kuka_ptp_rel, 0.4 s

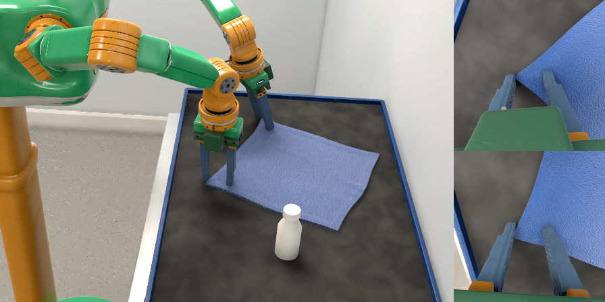R joints -53 140 34 99 -59 55 -42, 381 -195 16, 2 10 -99, 98 -21 0, 36. L joints 102 -6 -116 59 -85 73 -87, 469 16 16, 29 15 -95, 48 -88 1, 37. Torso joints 850. Camera 407 -1184 787, -1 81 -58, 100 4 5

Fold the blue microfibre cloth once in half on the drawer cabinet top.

R: PTP_REL {A1 -1.31, A2 0.84, A3 0.76, A4 -2.62, A5 0.95, A6 0.81, A7 -1.43}
R: GRIP(20.5)
L: PTP_REL {A1 -1.09, A2 -1.68, A3 0.27, A4 -3.73, A5 0.36, A6 0.24, A7 -1.78}
L: GRIP(17.4)
